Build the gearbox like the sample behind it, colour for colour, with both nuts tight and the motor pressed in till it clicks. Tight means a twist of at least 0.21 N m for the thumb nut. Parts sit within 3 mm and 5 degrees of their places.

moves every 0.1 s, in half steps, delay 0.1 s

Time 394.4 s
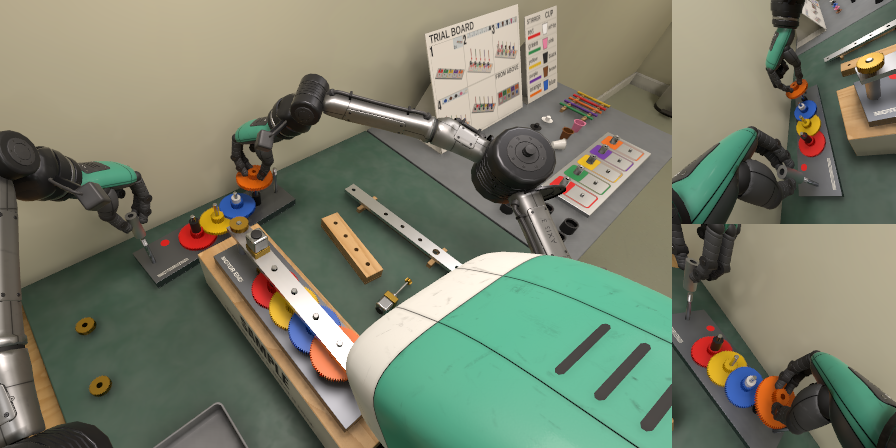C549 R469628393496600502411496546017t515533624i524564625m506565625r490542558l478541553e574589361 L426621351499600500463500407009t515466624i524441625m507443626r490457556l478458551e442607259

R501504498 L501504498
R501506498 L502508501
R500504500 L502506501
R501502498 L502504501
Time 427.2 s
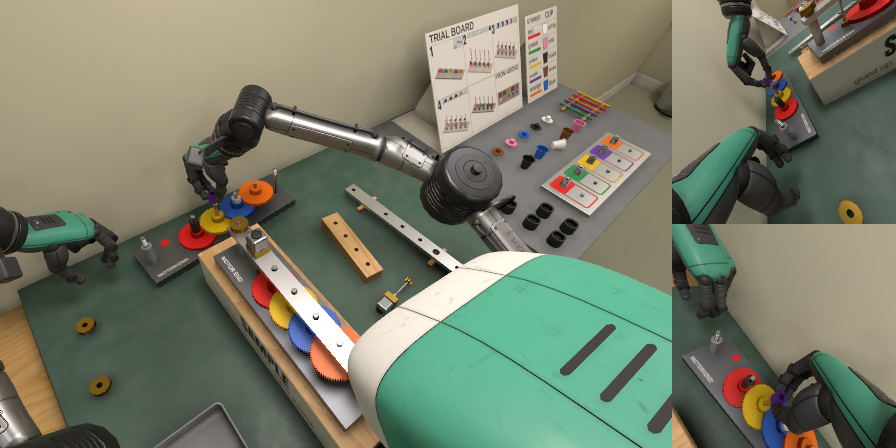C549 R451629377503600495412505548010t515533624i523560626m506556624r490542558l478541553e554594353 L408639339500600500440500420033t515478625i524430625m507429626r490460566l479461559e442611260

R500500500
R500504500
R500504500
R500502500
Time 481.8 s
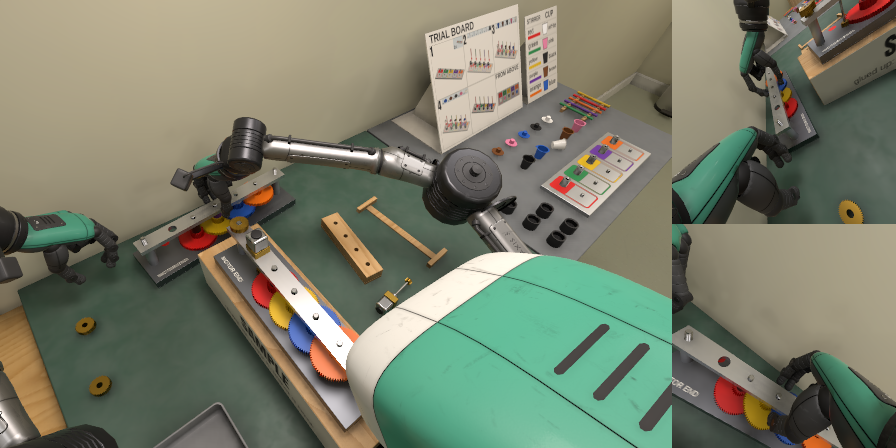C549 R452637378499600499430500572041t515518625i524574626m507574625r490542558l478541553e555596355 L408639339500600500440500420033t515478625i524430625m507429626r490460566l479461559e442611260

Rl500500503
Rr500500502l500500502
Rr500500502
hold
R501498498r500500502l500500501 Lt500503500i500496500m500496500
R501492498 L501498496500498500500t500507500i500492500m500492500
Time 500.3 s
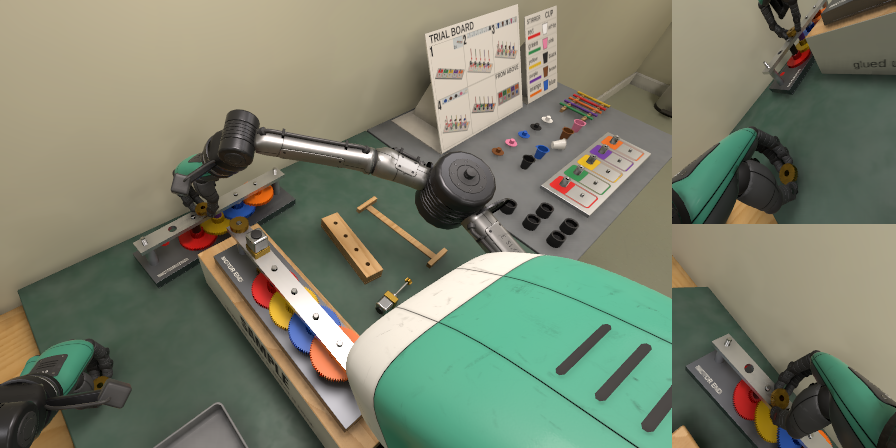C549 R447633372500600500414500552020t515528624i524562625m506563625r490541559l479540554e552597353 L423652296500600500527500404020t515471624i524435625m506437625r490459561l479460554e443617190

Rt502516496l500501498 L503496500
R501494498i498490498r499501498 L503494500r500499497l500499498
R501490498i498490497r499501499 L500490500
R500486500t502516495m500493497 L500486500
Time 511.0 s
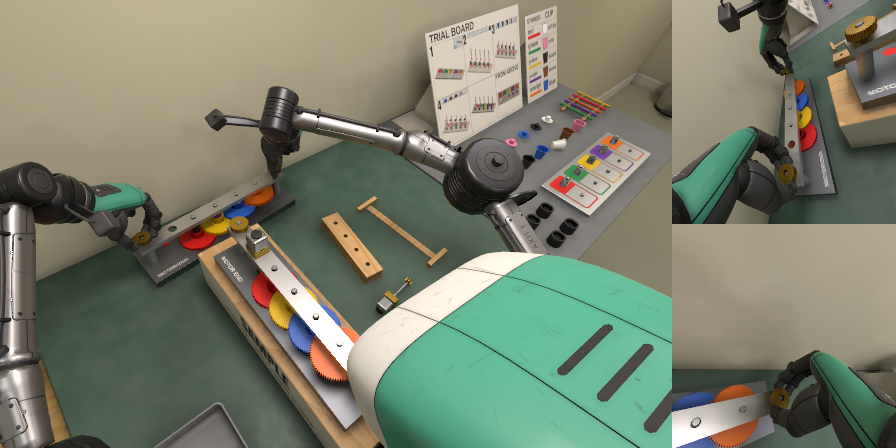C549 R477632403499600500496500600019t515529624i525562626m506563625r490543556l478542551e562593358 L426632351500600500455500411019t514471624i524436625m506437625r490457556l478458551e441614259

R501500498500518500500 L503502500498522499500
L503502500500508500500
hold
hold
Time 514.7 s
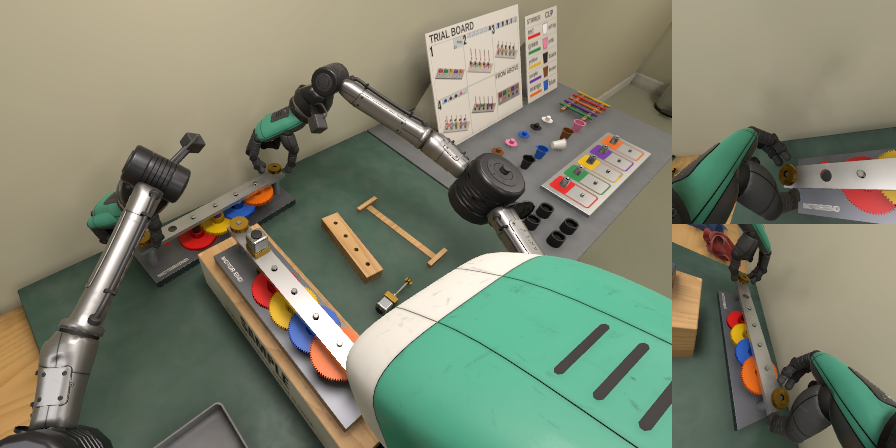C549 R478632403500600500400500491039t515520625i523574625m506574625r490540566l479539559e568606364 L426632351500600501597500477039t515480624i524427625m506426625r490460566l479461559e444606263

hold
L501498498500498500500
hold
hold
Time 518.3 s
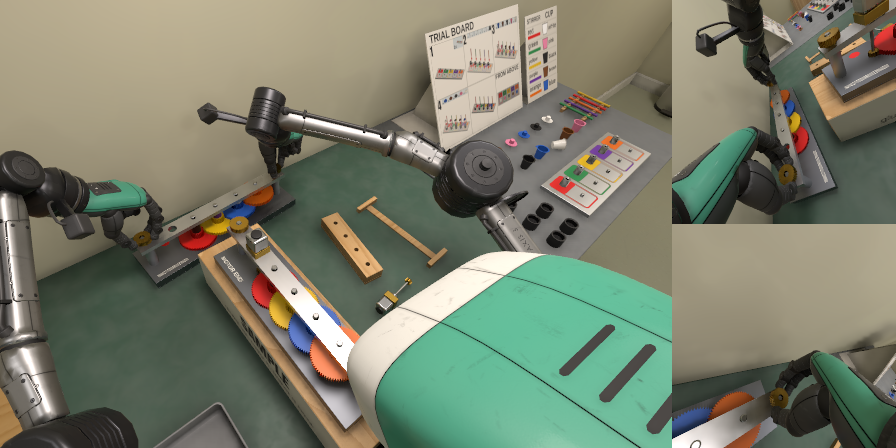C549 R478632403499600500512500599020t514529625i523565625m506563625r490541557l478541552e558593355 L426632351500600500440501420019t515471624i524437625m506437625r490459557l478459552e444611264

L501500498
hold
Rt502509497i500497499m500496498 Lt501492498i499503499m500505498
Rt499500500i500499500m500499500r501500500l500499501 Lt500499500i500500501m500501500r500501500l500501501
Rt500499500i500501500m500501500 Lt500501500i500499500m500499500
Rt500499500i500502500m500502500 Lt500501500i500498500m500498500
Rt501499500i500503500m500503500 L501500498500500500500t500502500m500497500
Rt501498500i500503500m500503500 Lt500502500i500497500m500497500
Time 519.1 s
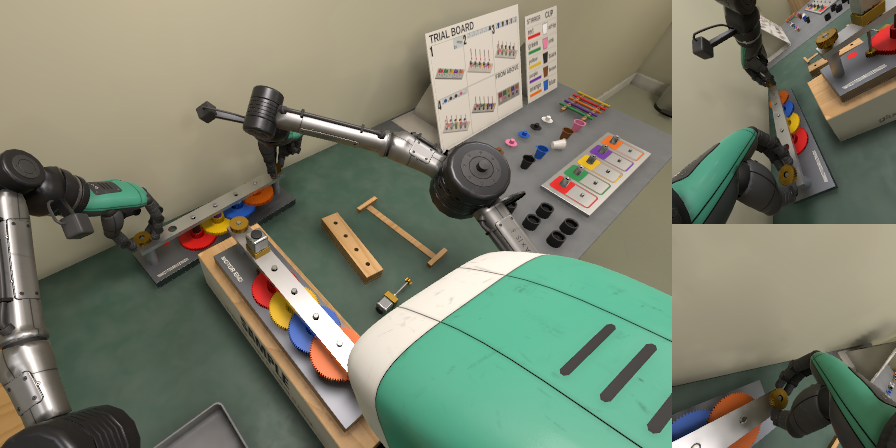C549 R478632403500600500513500599024t513527625i524566625m507565626r491542556l478541552e557593355 L426632351500600500440500420024t514474624i524435625m506435626r490459556l478459552e444611264

Rt501492500i500508501m500509500r500498503l501499502 Lt500508500i500492500m500490500r500500503l501501502
Rt501493500r500498506l501499504 Lt501506500m500492500r500501504l501501504
Rt501495500i500504500l501499503 Lm500495500r500501507l500501503
Rl501498503 Ll501502503
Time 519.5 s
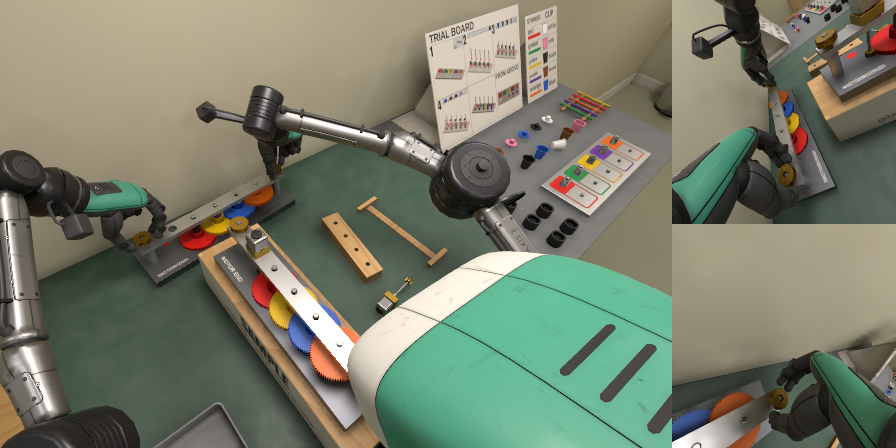C549 R478632403500600500513500599037t514521625i524573626m507572626r491540559l478540553e557593355 L426632351500600500439500420036t514479624i524429625m506427626r490459559l478460553e444611264

Rr499500502l501498503 Lr500501503l500501504
Rr499500502 Lr500500502
R500500500500490500500t500501500 L500498500500490500500r500500502l500499503
R500500500500474500500r500500502l500500501 L500498500500472500500
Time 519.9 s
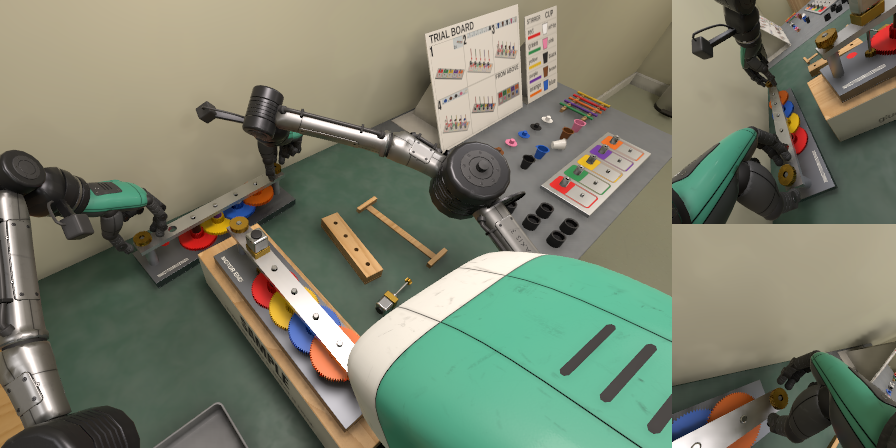C549 R478632403500600500512500599040t515519625i524574625m507574626r490540563l479538558e558593355 L426632351500600500440500420039t515480624i524427625m506426626r490461564l478461558e444612264

R503498500500458500500r500500502 L500500500499452502500e471512450
R503498500500442500500l500501501e557496529 L501500498500436500500r500499501
R500498500500430500500r500500502 L501498498500422500500
R501492498500420503500l500501501 L500492500500410500500
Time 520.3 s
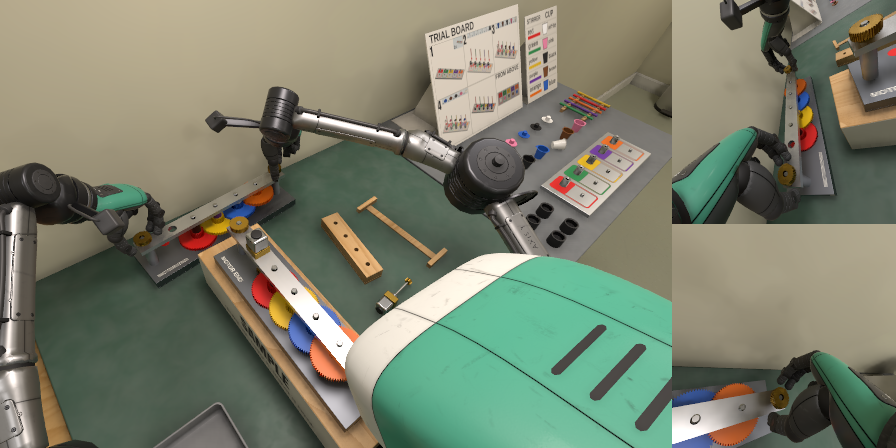C549 R478633403501600500482500598039t515520625i524574625m507574626r490540565l479538558e565593359 L426633351500600499469499405039t515480624i524427625m506426626r490460565l479461559e439613255

R503500497499412502500 L501498498500402500500
R502500501499408502500e542528522 L502500501503398500500
R500500503499408502500 L500500503503398500500
R500498500499410502500 L502500501500400500500
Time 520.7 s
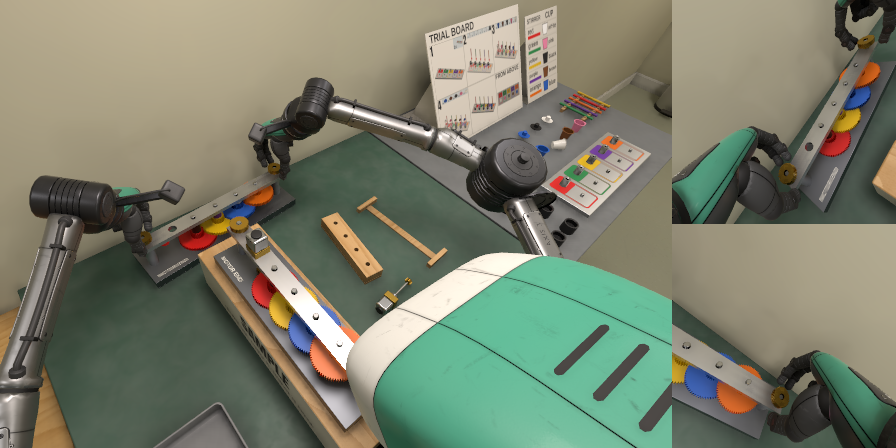C549 R478632403501600500421500561039t515520625i524574625m507574626r490540566l479539559e578599365 L426632351500600500548500412039t515480624i524427625m506426626r490460566l479460559e438610249

R500500500499416502500 L501500498498406499500
R499500502499424502500 L500498500500414500500e526476556
R498500499499436502500 L500498500499426502500
R500500497500448500500 L501498498497442500500
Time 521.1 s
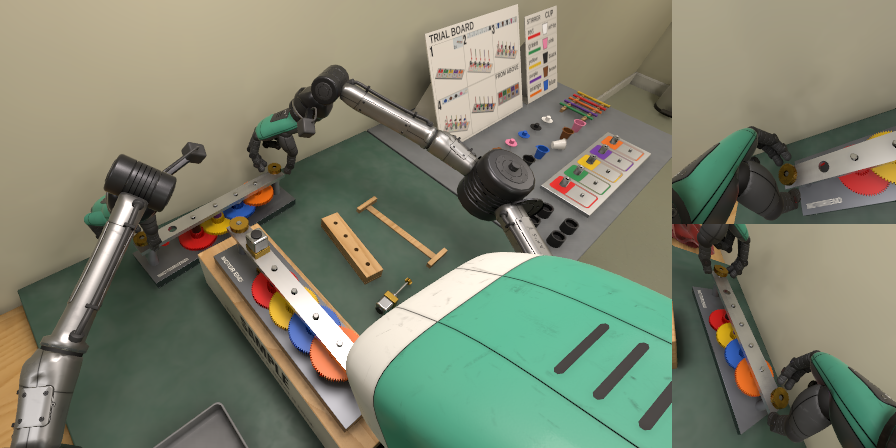C549 R478632403500600500401500511039t515520625i524574625m507574626r490540566l479539559e574604365 L426632351500600501589500455039t515480624i524427625m506426626r490460566l479460559e441607257

R501500498500466500500 L503500497497462500500
R500500500500486500500 L501498498
R501498498500496500500 L501498498498496499500
R501498498
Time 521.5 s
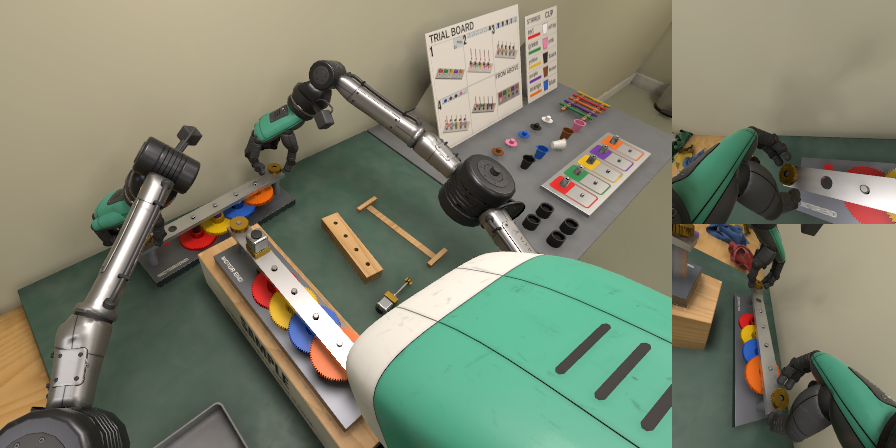C549 R477632403500600500401500485039t515520625i524574625m507574626r490540566l479539559e567605363 L426632351500600500599500484039t515480624i524427625m506426626r490460566l479460559e445605264

L502498501500500500500
Rt500506500i500495500m500494500 L502500501t500495500i500505500m500506499
hold
Rt500506500 Li500505500m500506500
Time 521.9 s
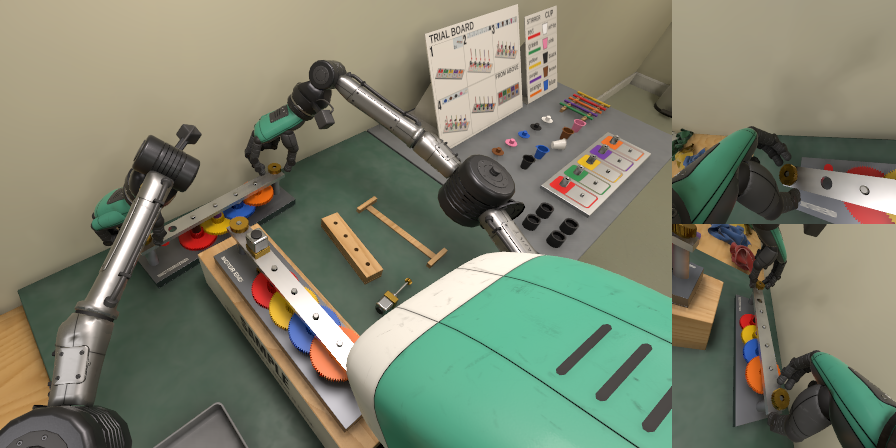C549 R478632402500600500401500484034t515523625i524571625m507571626r490540566l479539559e567605363 L426632351500600500599500484034t515478624i524429625m506429625r490460566l479460559e445605264

Rt500506500i500495500m500494500 Lt500496500i500505500m500505500
Rt500505500m500494500 Lt500496500i500505500m500505500
Rt500501499i500495500 Li500505500m500505500
Rt500500499i500495500m500499499 Lt500496500i499500500m500501500
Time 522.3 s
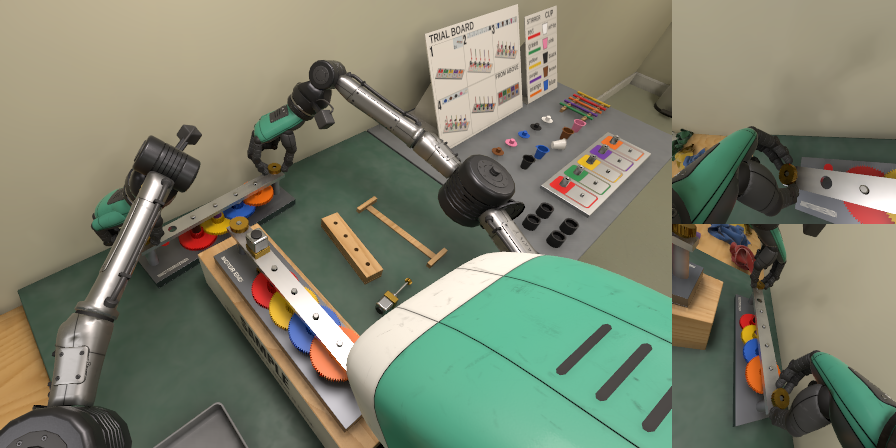C549 R478632402500600500401500484024t515527625i524566625m507566626r490540566l479539559e567605363 L426632351500600500599500484025t515474624i524434626m506435625r490460566l479460559e445605264

Rt500504499i500499500m500498499 Lt500498499i499502499m500501499
Rt501511498i500498499m499495498r500501499l500500499 Lt500491498i499505499m500504498r500500498l500500499
Rt501517496i499496498m499492497r500500497l500500497 Lt501486496i499509498m500507497r500500497l500500497
R500498500500510500500t501515496l501500497 L501498498500510500500t501489497i499507498m500506498l501500497
R500498500500526500500i499495499m500493498r500500497 L500498500500528500500i499507498m500506498r500500497
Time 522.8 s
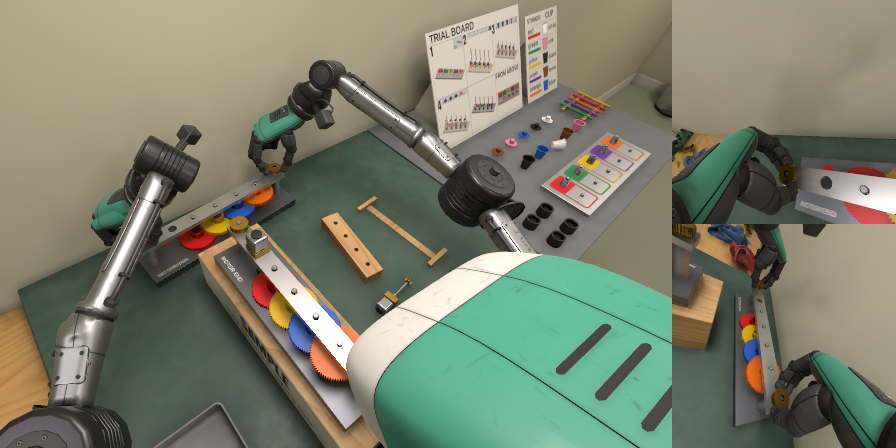C549 R478632403500600500401500487021t515529625i524565625m506564625r490540564l479539557e567605363 L426632351500600500598500481021t515471624i524435626m507436625r490460563l479460557e445605264

R500498500502542501500r500500497l501501498e545490514 L500498500500548500500r500500497l501499498e478504461
R500498500502558501500r500500497l500500498 L501498498500566500500l500500498
R500500500500572500500t501515496i499494498r500500497l500500498 L501498498501580498500r500500497l500500498
R500500500500580500500m500492497r500500497l500500498 L501500498501590498500t500489497i499508498l500500498
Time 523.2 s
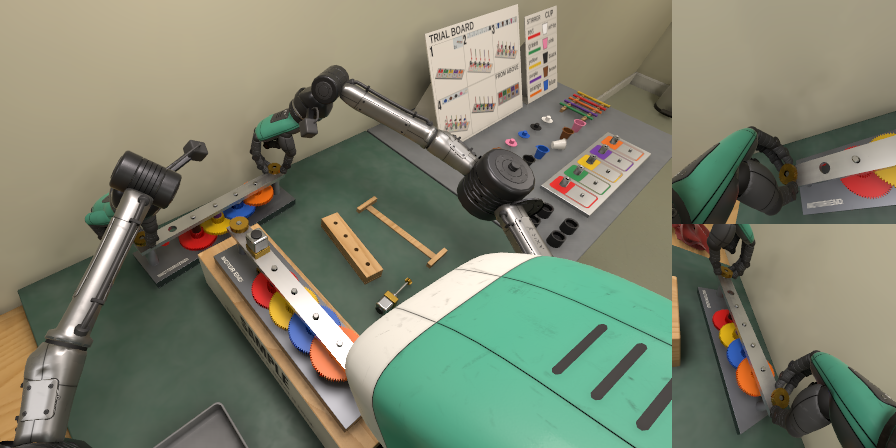C549 R478632403500600500402500522021t515529624i524565625m506564626r490540561l479540555e575603366 L426632351500600499584500445021t516472624i524435626m507437625r491460561l479460555e441607257

R500500500500588500500t501517495i499493498l500501498 L501500498501596498500t500487497m499507498r500500497l500499498e483518457
R500500500500592500500t501519495m500491497r500501497l500501498 L501498498500602500500t500485496i499509497m499507497l500499498
R500500500500592500500i499493498l500501498 L501498498500602500500i498510497m499508497r499499498l500499498
R502500501500590500500e450470476 L500500500501600498500
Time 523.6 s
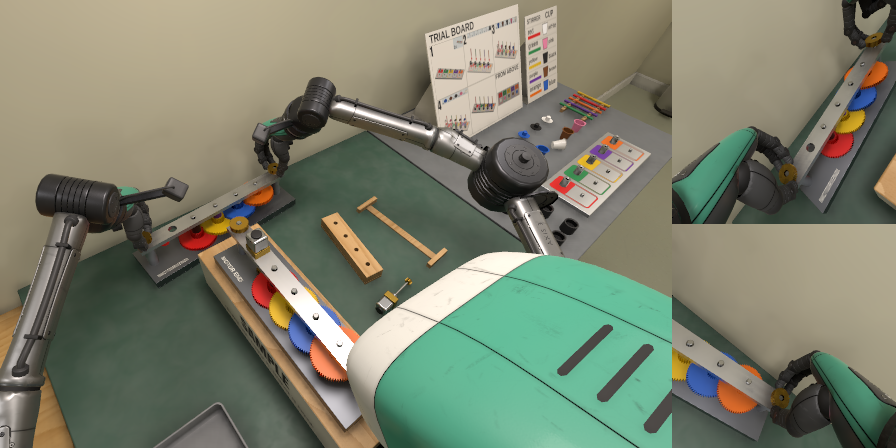C549 R477632403500600500443500582020t515529625i524564625m507564626r490541558l479541552e575595363 L426632351499600499516499401019t516470624i524436625m505436625r490459558l479459552e437612249

R502500501500586500500 L500500500501594498500l500499499
R502500501500578500500t502519494m499491496r500501499l500501499 L500500500501586498500r500499499l500499499
R502500501498566499500 L502500501500572500500
R502500501498552499500 L503500500500558500500
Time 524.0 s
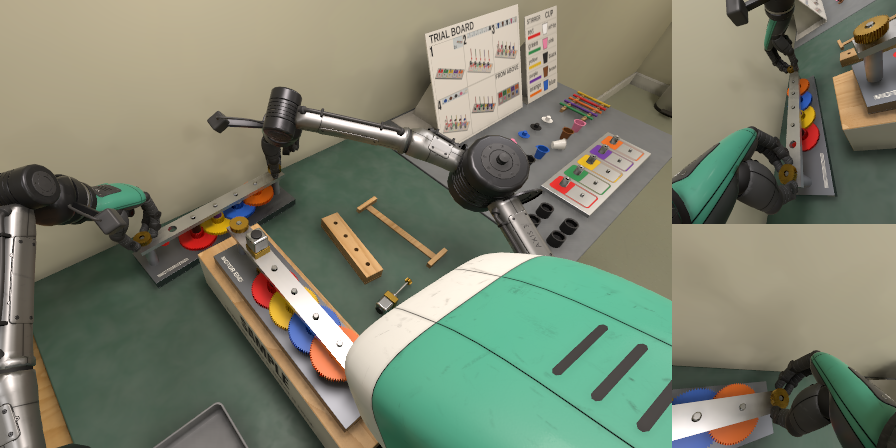C549 R477632403499600500491500600020t515529625i524564625m507564626r490541557l478541551e565592359 L426632351500600500459500409019t516471624i524436625m505437625r490458557l478458551e440613256

R502500501498534499500r499502499 L503498500500538500500t499485496r500498499
R502500501500516500500 L503498500500516500500
hold
hold
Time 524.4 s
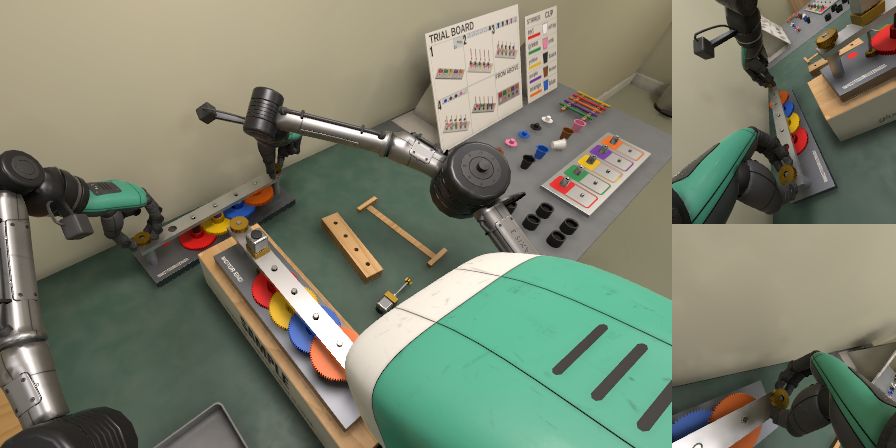C549 R477632403499600501512500599020t515528625i524564625m506563625r490543556l478542551e557593355 L426632351500600501440501420019t515471624i524437625m505437625r490457556l478458551e444611264

R501500498498500499500
hold
hold
Rt501510498i499496499m500496499 Lt500492498i500504499m500504499
R502498501t500499500i500499500m500499500 Lt500499500i500501500m500501500
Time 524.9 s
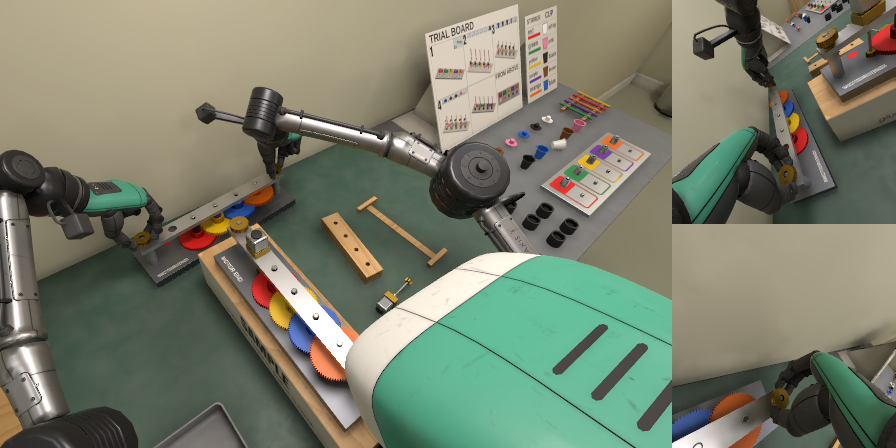C549 R477632403500600500512500599020t515529625i524564625m506564625r490543556l478542551e557593355 L426632351500600500440500420019t515471624i524437625m505437625r490457556l478458551e444611264

Ri500501500m500501500 Lt500501500i500499500m500499500
Rt500499500i500502500m500502500 Lt500502500i499498500m500498500
R501500498t500499500i500503500m500503500 Lt500502500i500497500m500497500
Rt500498500i500503500m500503500 Lt500502500i500497500m500497500
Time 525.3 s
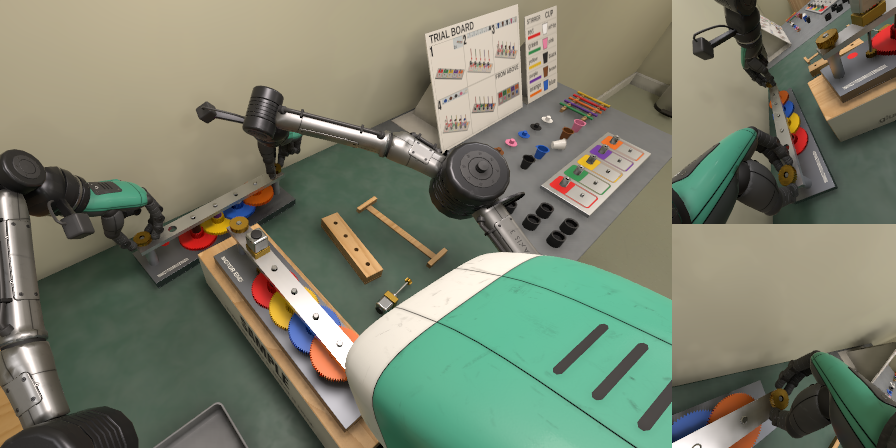C549 R477632403500600500512500599025t515526625i524566625m506565626r490543556l478542551e557593355 L426632351500600500440500420024t515474624i524435625m505435625r490457556l478458551e444611264

Rt500492499i500508500m500508500r500499504l500499503 Lt500507500i500492500m500492500r500502504l501502502
Rt500494499i500506500 Lt500506500m501493500r500501503l500501503
Rr500498507l501498506 Lt500504500r500502507l501502505
Rr500500504l500499504 Lm501498500r500500504l500501503
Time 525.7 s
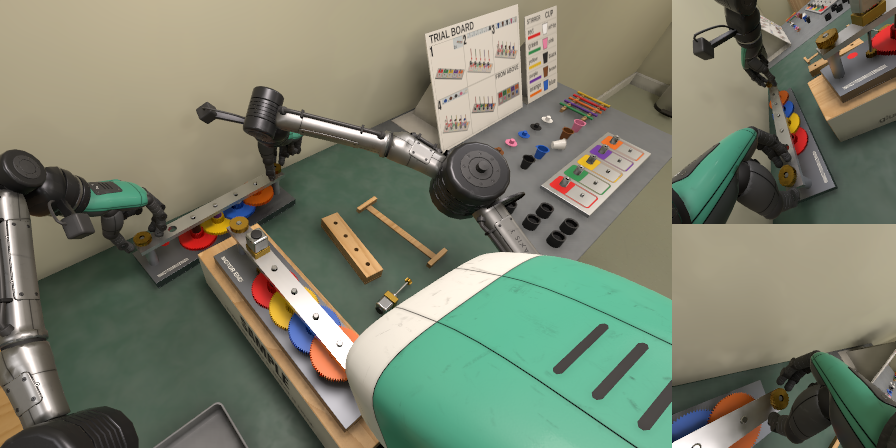C549 R478632403500600500513500599038t515520624i524573625m506573626r490542559l478541553e557593355 L426632351500600500440500420037t515480624i524428625m505428625r490458559l478459553e444611264

Rr500501503l500500503 Lr500500504l501502503
Rr500500502l500500502 Lr500500502l500501503
R500498500500492500500r500500502 L500500500500490500500r500500502
R500498500500476500500e525490510 L500500500500472500500e483504467
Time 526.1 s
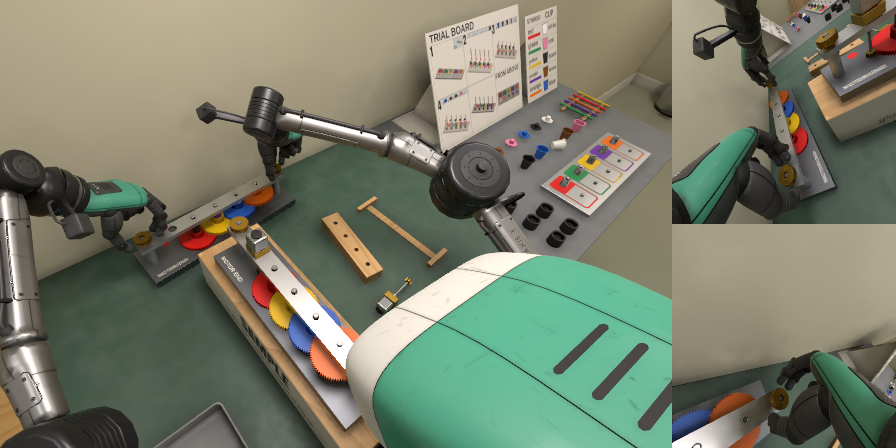C549 R477632403500600500512500599039t515520624i524573625m506574626r490542564l478540558e557593355 L426632351500600500441500420038t514480624i524427625m506427625r490459563l479461557e444611264

R501498498500456500500r500499501l501500501 L498498499500452500500r500501502l500500502
R503498497500442500500r500499501 L500496497500436500500
R503500500500430500500 L501500498500422500500
R502500501500418500500t500501500r500499501l500499501 L502500501500410500500
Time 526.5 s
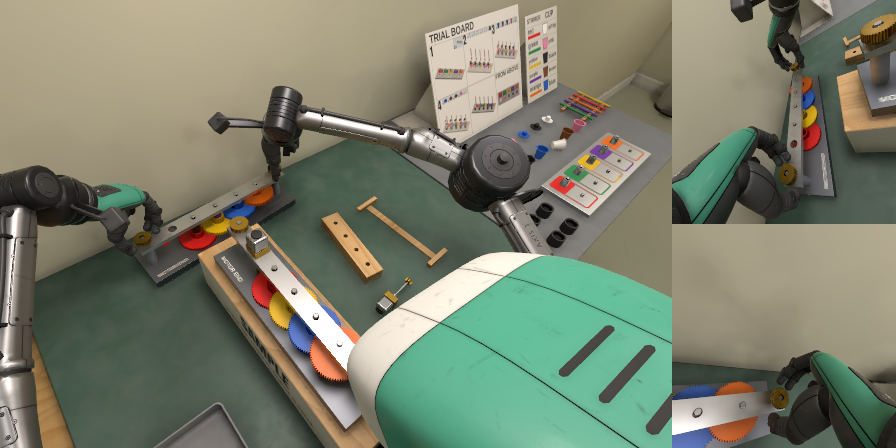C549 R478632402501600500469500595039t515519624i524573625m506574626r490541565l479540559e569593360 L426632351500600500485500401038t514480624i523427625m506427625r490460566l479461560e438613252

R500500500499412502500e556520526 L503500500500404500500
R500498500499410502500 L503498500500400500500e497476487
R502498501499408502500 L500498500500398500500
R502498501499410502500 L502496501502398501500
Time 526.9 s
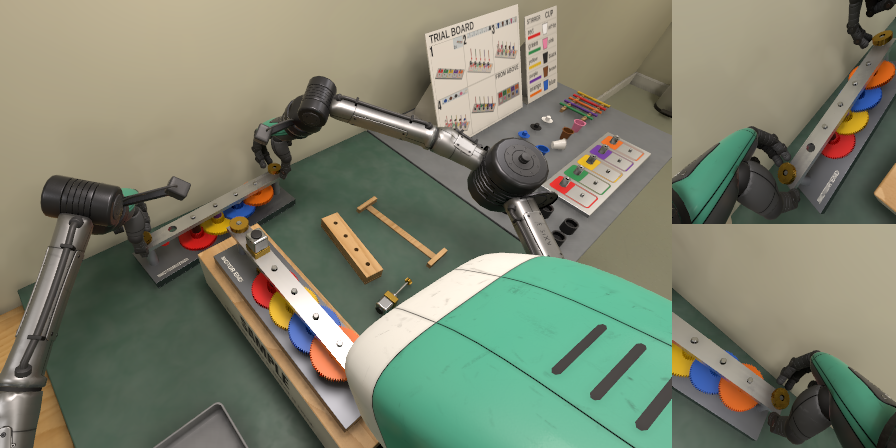C549 R477632402501600500421501562038t515520624i524573625m506574626r490540566l479539560e577597364 L426633351500600500548499412038t514480624i523427625m506427625r490460566l479461560e437611248

R502500501499416502500 L502498501500404500500
R500500500499424502500 L500498500500414500500e526476556
R500500500499434502500 L500500500499428502500
R500500500500448500500 L500498500497442500500
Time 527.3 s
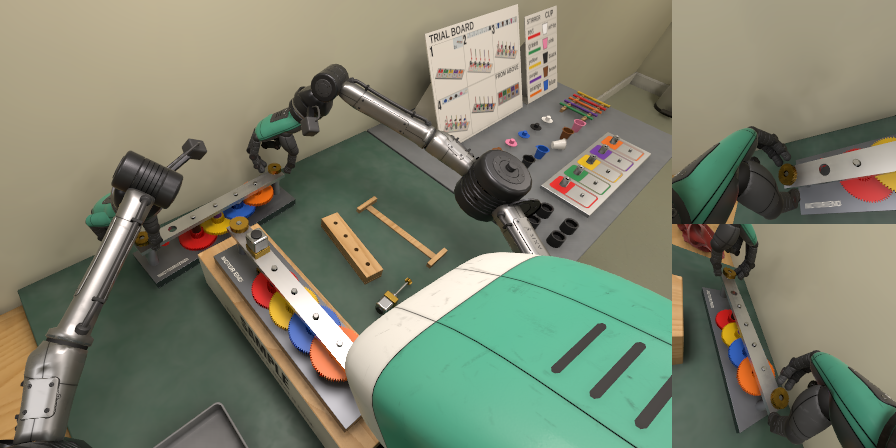C549 R478632403500600500400500506038t515520624i524573625m506574626r490540566l479539560e574604365 L426632351500600501592501462038t515480624i523427625m506427625r490460566l479461560e441606257

R501502498500466500500 L501500498498462499500
L501498498500484500500
hold
hold
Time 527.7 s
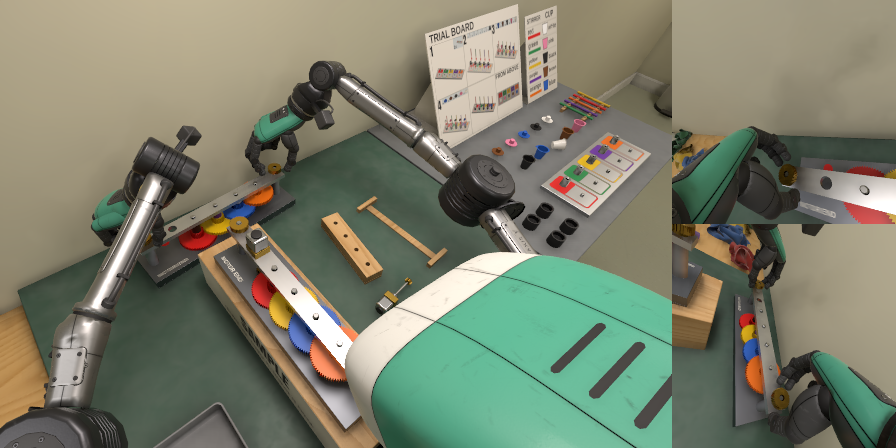C549 R478632403500600500401500485038t515520624i524573625m506574626r490540566l479539560e567605363 L426632351500600501599500484038t515480624i523427625m506427625r490460566l479461560e445605264

hold
Rt500504500i500496500m500494499 Lt500495500i500505500m500505500
hold
Rt500504500i500496500 Lt500495500i500505500m500505500
Rt500503500i500496500m500496500 Lt500495500i500505500m500505500
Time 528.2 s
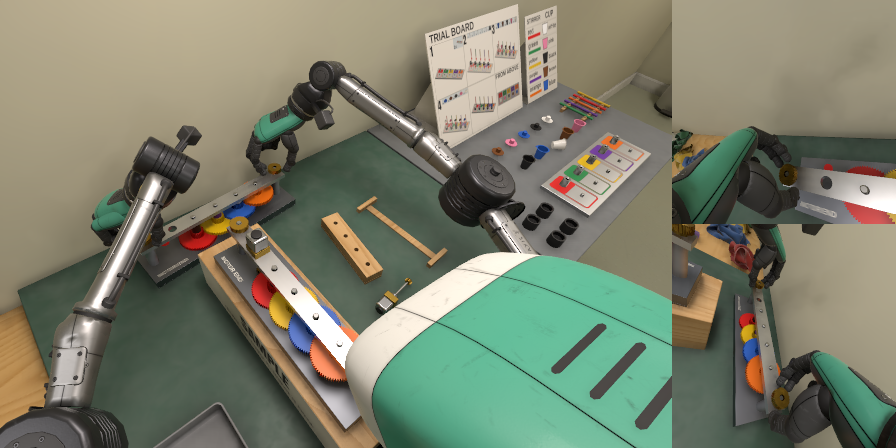C549 R478632403500600500401500485031t515524624i524570625m506569625r490540566l479539560e567605363 L426632351500600500599500484030t515476624i523431625m506431625r490460566l479461560e445605264

Rt500503500i500496500m500496500 Lt500496500i500505500m500505500
Rt500503500i500496500m500496500 Lt500496500i500505500m500505500
Rt500503500i500496500m500498500 Lt500501500i500505500m500505500
Rt500504500i499495500m500501500 Lt501496499i500502499m500502499
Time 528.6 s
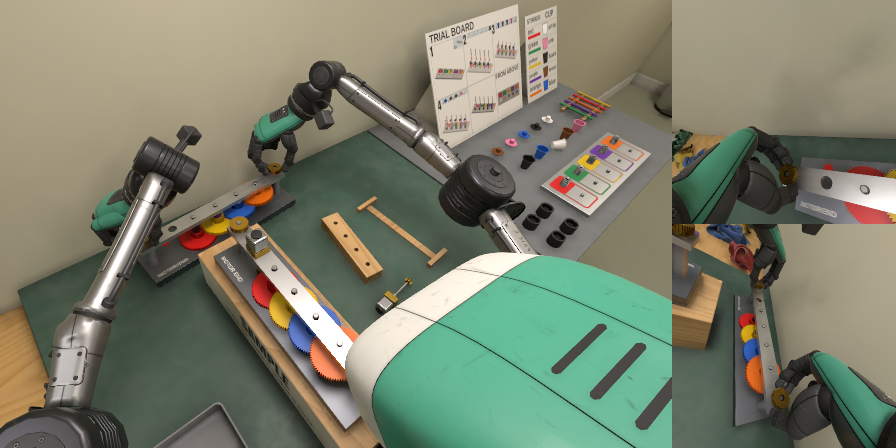C549 R478632403500600500401500485024t515527624i524565625m506565625r490540566l479539560e567605363 L426632351500600500599500484023t515474625i524436626m506436626r490460566l479461560e445604264

Rt500502500i499499500m500499500 Lt501489497i499504498m500504498r500500498l500499498
Rt501508498i499497499m500495498r500501498l500501498 Lt502482495i499507497m500506497r500500497l501500497
Rt501511497i499495498m500494498r500500497l501500497 Lt502482495i499508498m500507497l501499497
Li499509498m500508497r500500497l501499497
R500498500500508500500t501511497i499493498m500494498r500500497l501501497 L500498500500510500500r500500497
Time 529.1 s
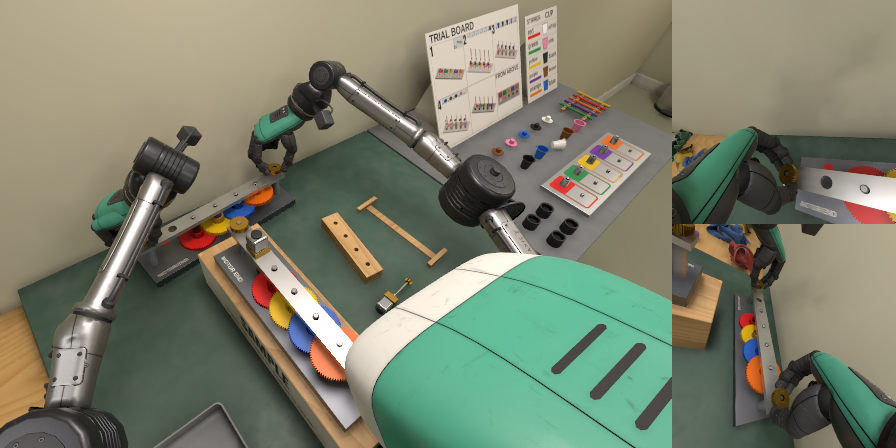C549 R478632403500600500401500485022t515528624i524565625m506565625r490540564l479539557e567605363 L426632351500600500599500484020t514471624i524436625m506437625r490460563l479461557e445605264

R500498500500524500500r500500497l501500498e529492509 L502498501500528500500l500500498
R500498500502542501500l500500498 L502498501500546500500r500500497l500500498e481504463
R500498500502558501500t501512497r500500497l500500498 L502498501500564500500
R500498500500572500500 L502498501500580500500r500499497l500499498
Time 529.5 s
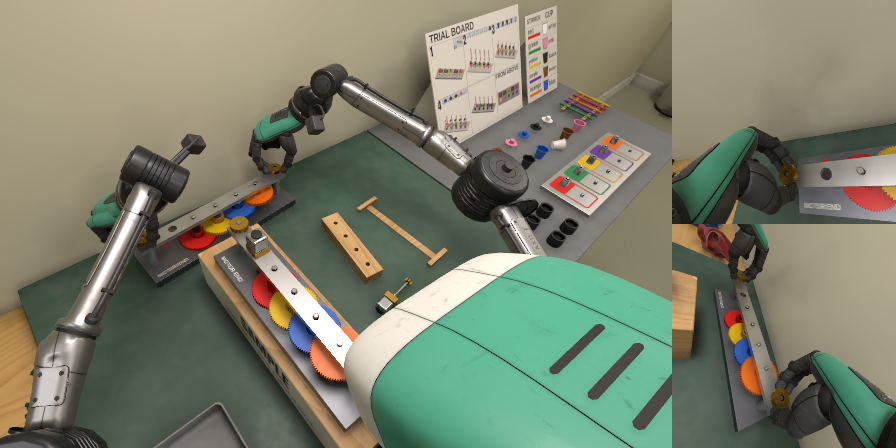C549 R477632403500600500400500508021t515528624i524564625m507564625r490540561l479539555e572604365 L426632351500600500591500459020t515472624i524436625m507437625r490460560l479460554e442605260

R501498498500582500500t501513496m499494498r500501497l500501498 L500500500501590498500
R500498500500588500500t502515496i499493498m499493498l500501498 L502500501501598498500e482520456
R500498500500590500500t502516496i499492498m499492498r500501498 L503498500500602500500m499507497r499499498l500499498
R502498501500592500500m500492497r500501498 L503498500500602500500
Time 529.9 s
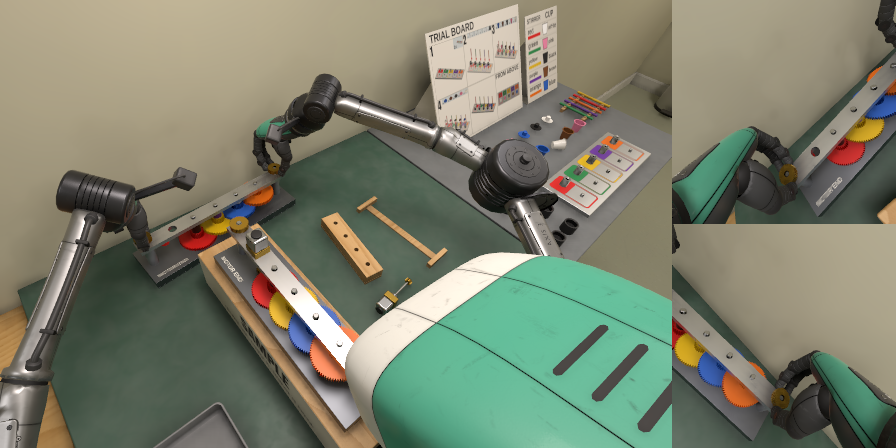C549 R477632402500600500424500565021t515528624i524564625m506564625r490541558l479541552e578598365 L426632351500600500544500410020t515472624i524436625m507437625r490459557l479459552e438609249

R502498501500592500500l500501499e451470475 L503498500500600500500
R502498501500586500500t502517495r500501499 L501500498501594498500
R500498500500576500500 L501500498501586498500
R501498498500564500500 L503498500502572501500
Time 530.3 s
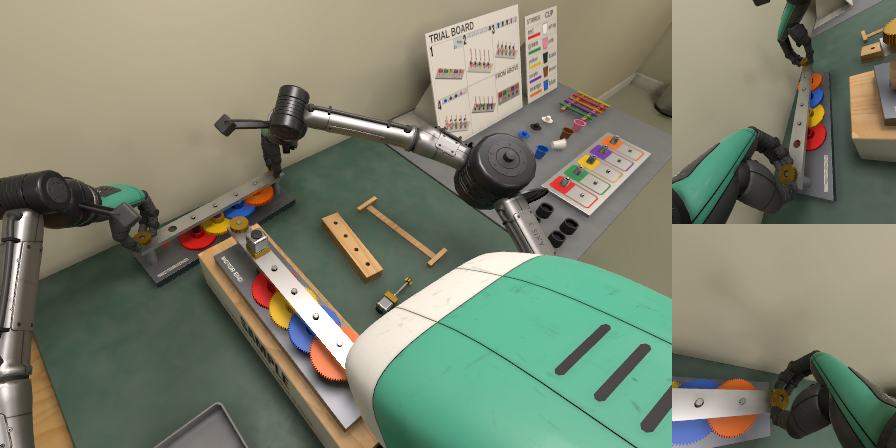C549 R477632403500600500479500598021t515528624i524563625m507563625r490542556l478542551e568592360 L426632351501600500473500404020t515471624i524436626m506437625r490458556l478458551e439613253

R503498500500552500500 L503498500502558501500
R503498500500534500500 L504498498500538500500
R501498498500514500500 L504498498499516502500
L503498497499504502500
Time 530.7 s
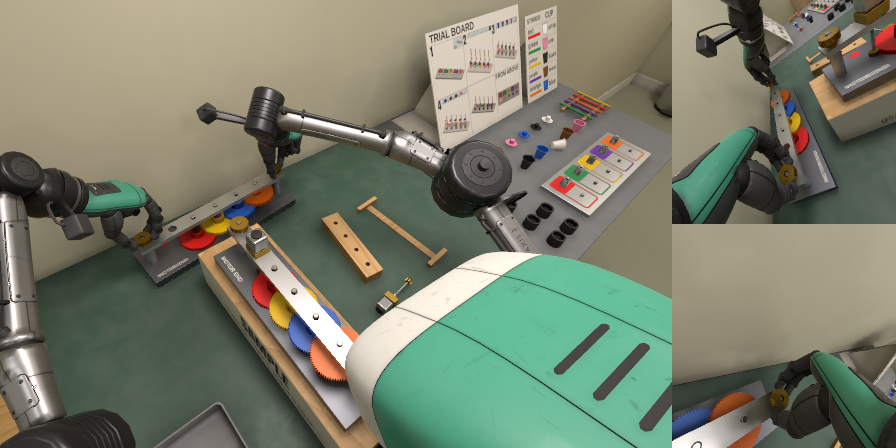C549 R477632403500600500512500599021t514528624i524563625m507563625r490542556l478542551e557592355 L426632351501600501440501420020t515471624i524436626m506437625r490458556l478458551e444611264

L501498498
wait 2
Rt502509498i499496499m500496499 Lt501491498i499505499m500503499
Rt500499500i500499500m500499500 Lt500501500i500501500m500501500
Ri500501500m500501500 Li500499500m500499500
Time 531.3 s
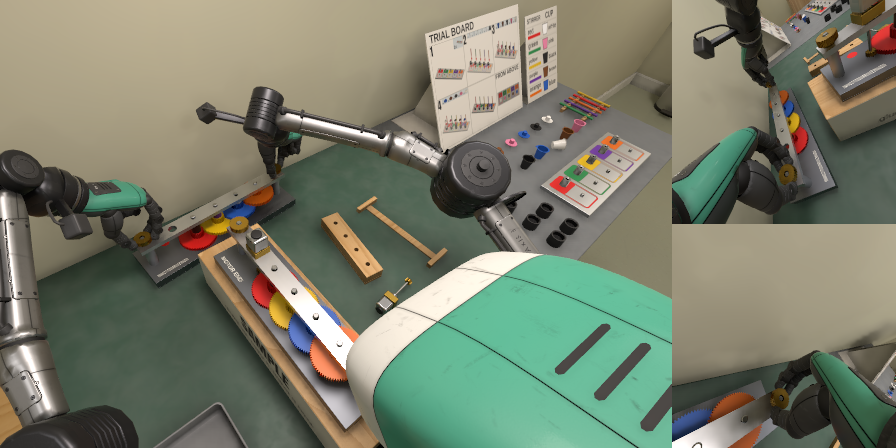C549 R477632403500600500512500599021t515528624i524564625m507564625r490542556l478542551e557592355 L426632351501600500439501420020t515472624i524436626m505437625r490458556l478458551e444611264

Rt500499500i500502500m500502500 Lt500501500i500498500m500498500
Rt500499500i500503500m500502500 Lt500501500i500497500m500497500
Rt500498500i500503500m500503500 L501500498t500502500i500497500m500497500
Rt500493500i500507500m500508500r500499504l500499501 Lt500508500i500492500m500492500r500500503l500501503
Rt500494500l501498505 Lt500507500r500501503
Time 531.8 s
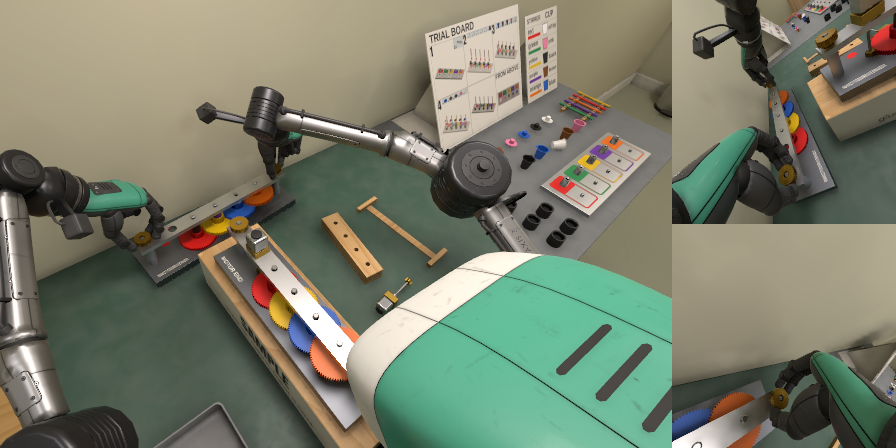C549 R477632403500600500512500599026t515525624i524567626m507566625r490542556l478542551e557592355 L426632351500600500439500420026t515474624i524433626m505434625r490458556l478458551e444611264

Rr500497504l500499504 Lt500504500m501494500r500502507l501502506
Rr500499505l500499503 Lr500501505l500501503
Rl500500502 Ll500500503
Rt501500500r500501503 Lr500500502l500500502
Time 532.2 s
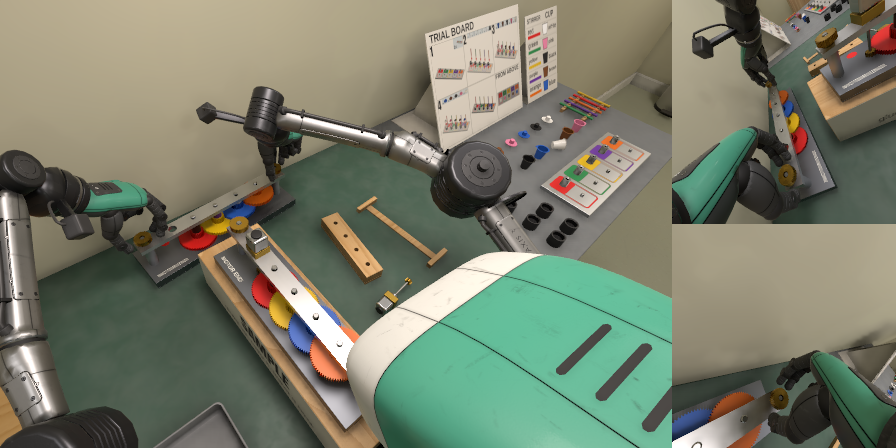C549 R477632403500600500512500599039t514520624i524573626m507574625r490539561l478540555e557592355 L426632351500600500439500420039t515480624i524426626m506427625r490460562l479460556e444611264

R500500500500492500500r500500502l500500502 L500498500500490500500r500500502
R500500500500476500500i499501500r500500502l500500502e524490512 L500498500500472500500r500500502
R500498500500458500500 L500500500500452500500r500500502l500500501
R503496500500442500500 L501498498500436500500e472506440
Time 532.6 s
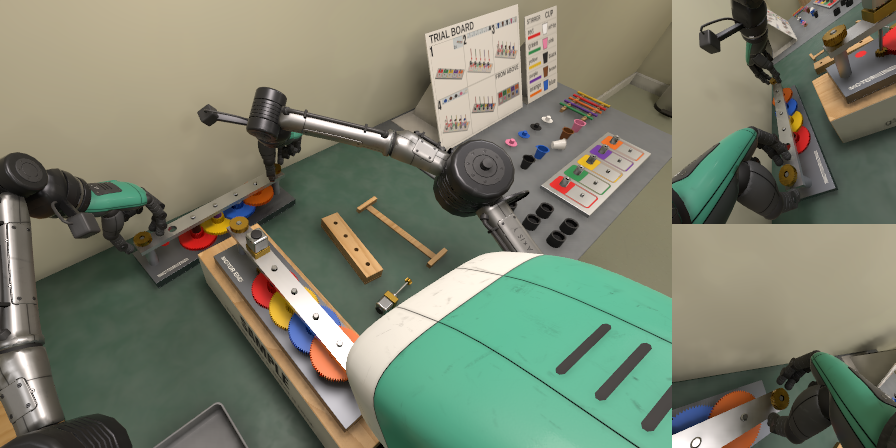C549 R477633403500600500504500600039t515520624i524573626m507574625r490540565l478540558e560592356 L426632351500600500448500415039t515480624i524426626m506426625r490460565l478460558e442612261

R503500500500430500500l501499502 L501498498500422500500i500501500
R502500501500420500500l501499501 L501498498500410500500l501501501
R500498500499412502500e556520526 L503498500500402500500
R501498498499408502500 L503498500500398500500
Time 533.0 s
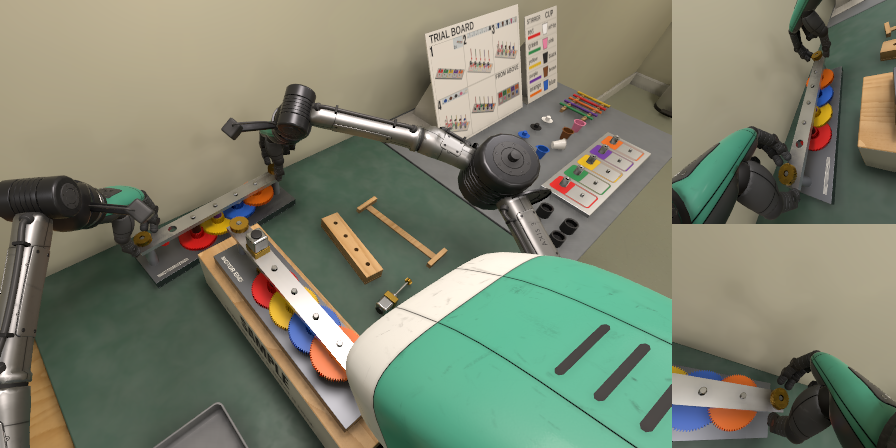C549 R477632403501600500447500585039t515520624i523574626m507574625r490540566l479539559e575595363 L426632351500600499511499401039t515480624i524427626m506426625r490460566l479461559e437611248

R500498500499408502500 L500498500500398500500e507472514
R500498503499410502500 L499498502500400500500
R502500501499416502500 L500498500500406500500
R500500500499424502500 L500498500499414502500
